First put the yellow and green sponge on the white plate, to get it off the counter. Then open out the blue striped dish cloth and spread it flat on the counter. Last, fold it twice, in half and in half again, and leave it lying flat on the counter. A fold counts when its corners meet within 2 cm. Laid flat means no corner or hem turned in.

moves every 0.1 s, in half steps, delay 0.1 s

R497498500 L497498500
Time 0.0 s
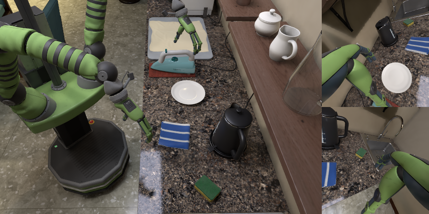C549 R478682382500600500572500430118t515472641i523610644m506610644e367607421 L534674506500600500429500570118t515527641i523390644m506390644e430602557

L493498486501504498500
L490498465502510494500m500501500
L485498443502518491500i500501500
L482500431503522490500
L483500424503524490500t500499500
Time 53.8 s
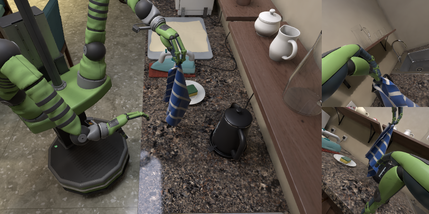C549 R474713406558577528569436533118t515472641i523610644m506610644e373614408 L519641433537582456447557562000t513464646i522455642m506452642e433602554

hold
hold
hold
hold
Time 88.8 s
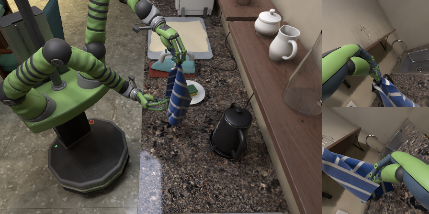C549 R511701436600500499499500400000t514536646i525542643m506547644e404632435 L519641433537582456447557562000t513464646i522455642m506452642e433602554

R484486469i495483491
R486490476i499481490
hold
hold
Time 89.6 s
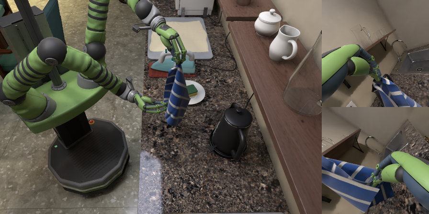C549 R509699431600500499499500400000t512537645i522543644m507549645e401629433 L519641433537582456447557562000t513464646i522455642m506452642e433602554

hold
hold
hold
hold
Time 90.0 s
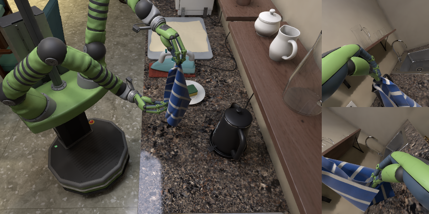C549 R509699431600500499499500400000t512537645i522543644m507549645e401629433 L519641433537582456447557562000t513464646i522455642m506452642e433602554

hold
hold
hold
hold
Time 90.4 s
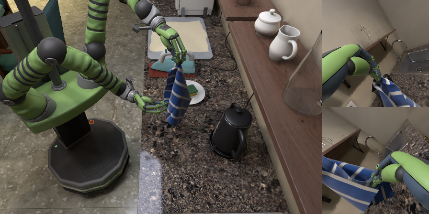C549 R509699431600500499499500400000t512537645i522543644m507549645e401629433 L519641433537582456447557562000t513464646i522455642m506452642e433602554

hold
hold
hold
hold
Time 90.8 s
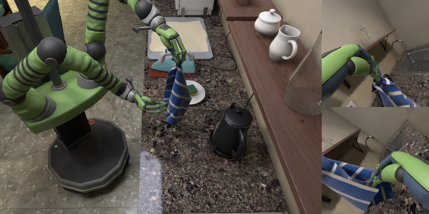C549 R509699431600500499499500400000t512537645i522543644m507549645e401629433 L519641433537582456447557562000t513464646i522455642m506452642e433602554

R490496490496500505500 L497500497
R482494480492498509500 L497502497
R476492470487498515500 L498504496
R472490464486498517500 L497504495500498500500
R471490463483498520500 L499506494
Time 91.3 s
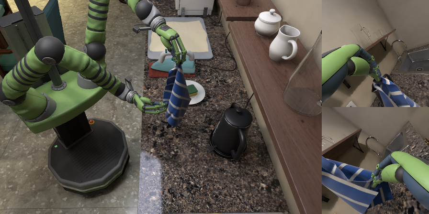C549 R507699429600504500500497400000t511537645i522543644m507549646e399627432 L519642433537582456447557562000t513464646i522455642m506452642e433602554

R471486460482498519500 L499506494
R469486459481498520500 L501508496
R466482456481498520500 L499508494
R466480456481498523500 L499508494500498500500
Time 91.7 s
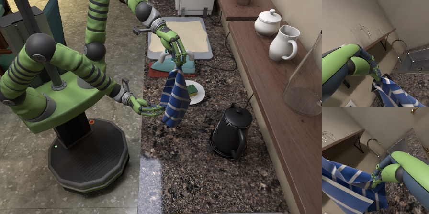C549 R503698423599514500502487401000t511537645i522543644m507549646e393622429 L519643432537582457446557562000t513464646i522455642m506452642e434602552

R466476456480496525500 L498508493
R467474455478496526500 L499508494
R467472452478496526500 L499508494498498499500
R467470452477498528500 L501508493
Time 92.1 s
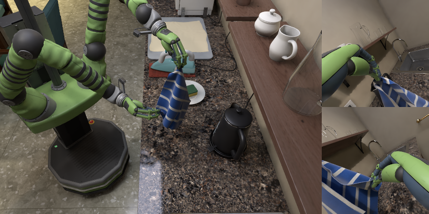C549 R498696416596527500506477403000t511537645i522543644m507549646e385616426 L520645431538582457446557561000t513464646i522455642m506452642e435602551

R470468452477498528500i496482490 L501508493501498498500
R470464455476496529500 L501510493501498498500
R470462455476496529500 L501510493500496500500
R470458457476496529500 L501510493
